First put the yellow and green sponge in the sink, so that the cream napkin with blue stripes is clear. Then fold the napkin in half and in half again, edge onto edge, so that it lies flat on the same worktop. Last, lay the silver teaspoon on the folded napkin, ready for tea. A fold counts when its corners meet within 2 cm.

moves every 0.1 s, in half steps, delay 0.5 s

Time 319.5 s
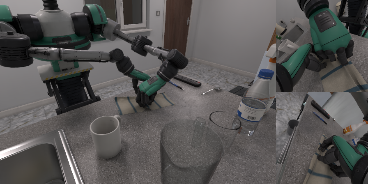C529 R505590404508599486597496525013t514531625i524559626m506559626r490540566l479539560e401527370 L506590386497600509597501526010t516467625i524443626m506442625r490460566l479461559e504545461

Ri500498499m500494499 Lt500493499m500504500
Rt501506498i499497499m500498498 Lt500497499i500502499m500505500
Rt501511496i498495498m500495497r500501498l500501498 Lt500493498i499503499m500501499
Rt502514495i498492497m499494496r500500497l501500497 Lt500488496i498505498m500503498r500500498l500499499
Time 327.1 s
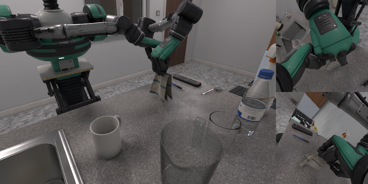C529 R522555409527596492594475525000t514539625i524550626m506551625r490543556l478542551e407516376 L522557390516598515595480525000t515462625i524452625m506450625r490457556l478458551e509524460

hold
R487516495503500488500 L486518496503500488500
R470532489506500476500 L470536494506500476500
R452534486507500473500 L453538489507498473500
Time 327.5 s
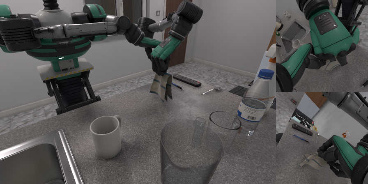C529 R522555409527596492594475525000t514539625i524550626m506551625r490543556l478542551e407516376 L522557390516598515595480525000t515462625i524452625m506450625r490457556l478458551e509524460

R441524486508498475500 L444528483506498474500
R433516485505498483500 L436520482506500481500
R431514484503500488500 L433516483503500488500
R433518483501500492500 L433516483501500492500
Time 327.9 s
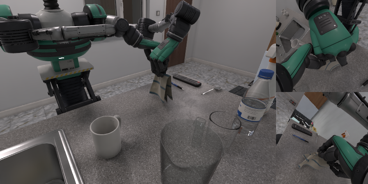C529 R520558408535593493591467524000t514539625i524550626m506551625r490543556l478542551e403519371 L520560390524596517593472525000t515462625i524452625m506450625r490457556l478458551e509526461

R435524484503500493500 L435522484503500493500
R438528483502500494500 L438530483502500494500e491508481
R440534483502500496500 L442534484502500496500
R443540485502500496500 L443538485
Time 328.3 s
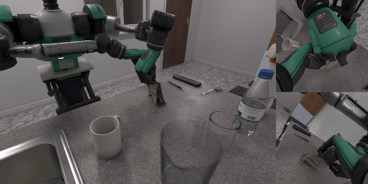C529 R507562404548588496586454523000t514539625i524550626m506551625r490543556l478542551e388528361 L508565386538590520588458524000t515462625i524452625m506450625r490457556l478458551e509528460

R447542486 L447542486501500498500
R453542487501500498500 L452542486502500496500
R457540488 L457542488
R457540488e449536509 L459540489
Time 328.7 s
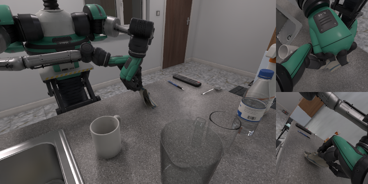C529 R494568401552585498583449522000t514539625i524550626m506551625r490543556l478542551e373536356 L495571383542588522585454523000t515462625i524452625m506450625r490457556l478458551e507531456

R459540489501498498500e447540512 L461538490498500499500
R463538491e451534512 L463536489499500497500
R466534492501500498500e458528513 L466534492
R480520496e475518509 L479520493
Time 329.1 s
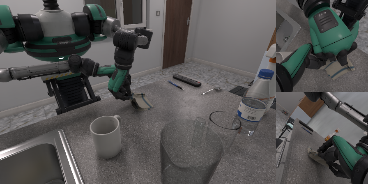C529 R483576398554584498582447522000t514539625i524550626m506551625r490543556l478542551e361543355 L484580380544587523584452523000t515462625i524452625m506450625r490457556l478458551e503535452

R493508497e490506504 L492508499
hold
hold
hold
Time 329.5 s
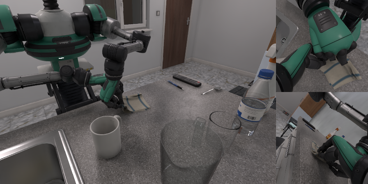C529 R475584396555583499582446522000t514539625i524550626m506551625r490543556l478542551e351551358 L476588378545587522584451523000t515462625i524452625m506450625r490457556l478458551e500538449

hold
hold
hold
hold
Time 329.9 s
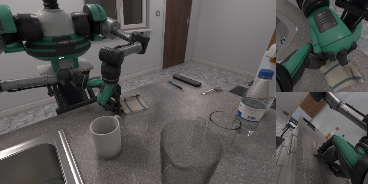C529 R474585396555583499581446522000t514539625i524550626m506551625r490543556l478542551e350551359 L475589378545587522584451523000t515462625i524452625m506450625r490457556l478458551e500539449

hold
hold
hold
hold
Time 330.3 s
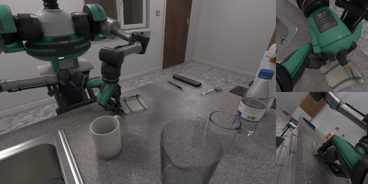C529 R474585396555583499582446522000t514539625i524550626m506551625r490543556l478542551e350551359 L475589378545587522584451523000t515462625i524452625m506450625r490457556l478458551e500539449

hold
hold
hold
hold
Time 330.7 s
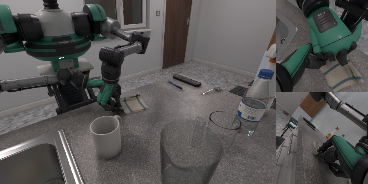C529 R474585396555583499582446522000t514539625i524550626m506551625r490543556l478542551e350551359 L475589378545587522584451523000t515462625i524452625m506450625r490457556l478458551e500539449

hold
hold
hold
hold
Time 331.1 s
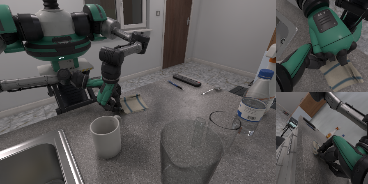C529 R474585396555583499582446522000t514539625i524550626m506551625r490543556l478542551e350551359 L475589378545587522584451523000t515462625i524452625m506450625r490457556l478458551e500539449

hold
hold
hold
hold
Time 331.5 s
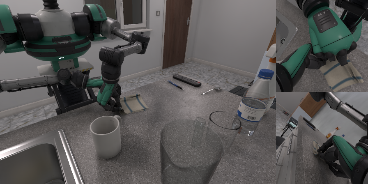C529 R474585396555583499582446522000t514539625i524550626m506551625r490543556l478542551e350551359 L475589378545587522584451523000t515462625i524452625m506450625r490457556l478458551e500539449

hold
hold
hold
hold
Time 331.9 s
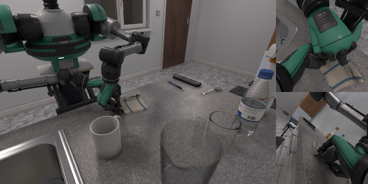C529 R474585396555583499582446522000t514539625i524550626m506551625r490543556l478542551e350551359 L475589378545587522584451523000t515462625i524452625m506450625r490457556l478458551e500539449

hold
hold
hold
hold
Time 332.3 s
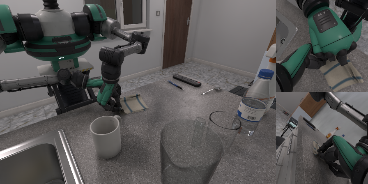C529 R474585396555583499582446522000t514539625i524550626m506551625r490543556l478542551e350551359 L475589378545587522584451523000t515462625i524452625m506450625r490457556l478458551e500539449

hold
hold
hold
hold
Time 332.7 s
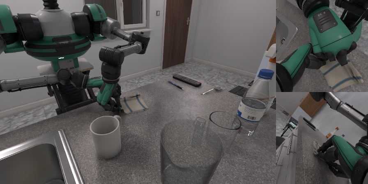C529 R474585396555583499582446522000t514539625i524550626m506551625r490543556l478542551e350551359 L475589378545587522584451523000t515462625i524452625m506450625r490457556l478458551e500539449

hold
hold
hold
hold
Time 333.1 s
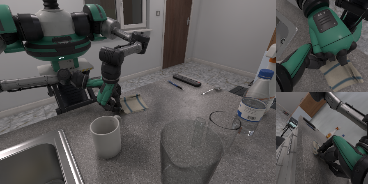C529 R474585396555583499582446522000t514539625i524550626m506551625r490543556l478542551e350551359 L475589378545587522584451523000t515462625i524452625m506450625r490457556l478458551e500539449

hold
hold
hold
hold
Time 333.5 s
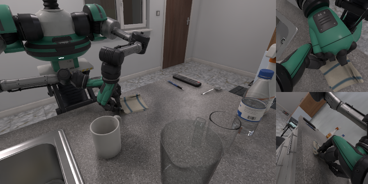C529 R474585396555583499582446522000t514539625i524550626m506551625r490543556l478542551e350551359 L475589378545587522584451523000t515462625i524452625m506450625r490457556l478458551e500539449

hold
hold
hold
hold
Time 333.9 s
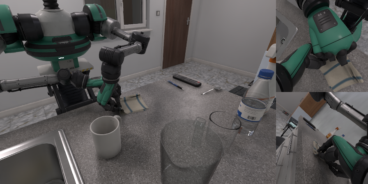C529 R474585396555583499582446522000t514539625i524550626m506551625r490543556l478542551e350551359 L475589378545587522584451523000t515462625i524452625m506450625r490457556l478458551e500539449

hold
hold
hold
hold
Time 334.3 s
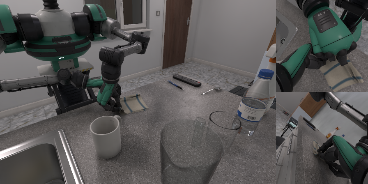C529 R474585396555583499582446522000t514539625i524550626m506551625r490543556l478542551e350551359 L475589378545587522584451523000t515462625i524452625m506450625r490457556l478458551e500539449

hold
hold
hold
hold
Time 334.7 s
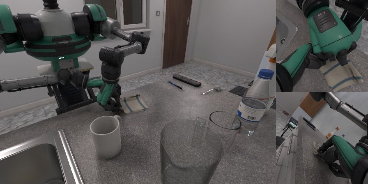C529 R474585396555583499582446522000t514539625i524550626m506551625r490543556l478542551e350551359 L475589378545587522584451523000t515462625i524451625m506450625r490457556l478458551e500539449

hold
hold
hold
hold
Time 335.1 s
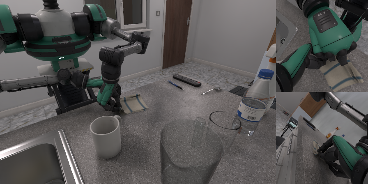C529 R474585396555583499582446522000t514539625i524550626m506551625r490543556l478542551e350551359 L475589378545587522584451523000t515462625i524451625m506450625r490457556l478458551e500539449

hold
hold
hold
hold
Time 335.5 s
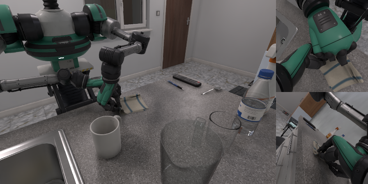C529 R474585396555583499582446522000t514539625i524550626m506551625r490543556l478542551e350551359 L475589378545587522584451523000t515462625i524451625m506450625r490457556l478458551e500539449

hold
hold
hold
hold
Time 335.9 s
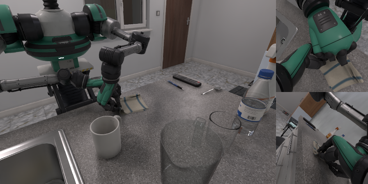C529 R474585396555583499582446522000t514539625i524550626m506551625r490543556l478542551e350551359 L475589378545587522584451523000t515462625i524451625m506450625r490457556l478458551e500539449

hold
hold
hold
Rt502513496m500495498 Lt501486496i498505498
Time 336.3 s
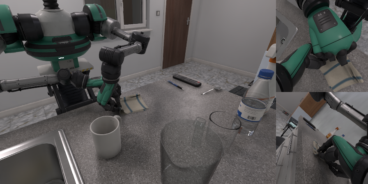C529 R474585396555583499582446522000t514539625i524550626m506551625r490543556l478542551e350551359 L475589378545587522584451523000t515462625i524451625m506450625r490457556l478458551e500539449

Rt502506498i499501500m500500499r500499502l500500502 Lt501492497i499500500m500499499r500502502l500500501
Rt501497499i500508500m500508500r500499504l501499503 Lt500502498i500491501m500491500r500502504l501502506
Rt501491499i500513500m500512500r500498509l500499505 Lt500508499i500487500m500487500r500502509l501502507
Rt501489500i500514500l500499504 Lt501509500i500485500m500489501
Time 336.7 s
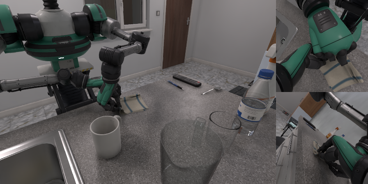C529 R474585396555583499582446522000t514539625i524550626m506551625r490543556l478542551e350551359 L475589378545587522584451523000t515462625i524451625m506450625r490457556l478458551e500539449

Rt500493500i500507500 Li499494498l500501503
Rr500500502l500500502 Lt500502500i500496499r500500502
Li500499500l500500501
R497494501t500497500i500503500m500503500l500500502 L496494498t500503500i500496500m500496500
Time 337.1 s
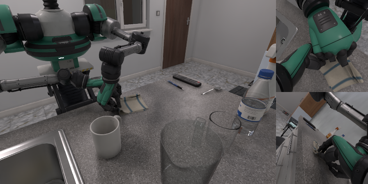C529 R474585396555583499582446522005t515537624i524557626m506558625r490541561l479541554e350551359 L475589378545587522584451523005t515464624i524445627m506442625r490459561l479460556e500539449

R487476501t500496500m500504500 L488474493t500504500i500495500m500494500
R477458499 L482454490
R468450498l501499501 L488442488500498500500t500507500i500493500m500494500
R460450492501502503500 L508442492498492499500
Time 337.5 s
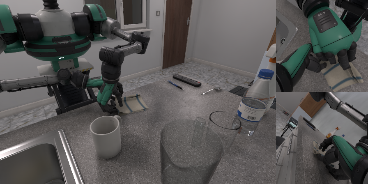C529 R474585396555583499582446522018t515530624i524564626m506563625r490541566l478540557e350551359 L475589378545587522584451523017t515470624i524437625m506437625r490460566l478461559e500539449

R443456480503508508500 L548450499494482500500
R432462467504514510500 L586460508490472502500
R425464457505518513500 L603466513490468502500
R424464448507522518500 L606468516490468502500
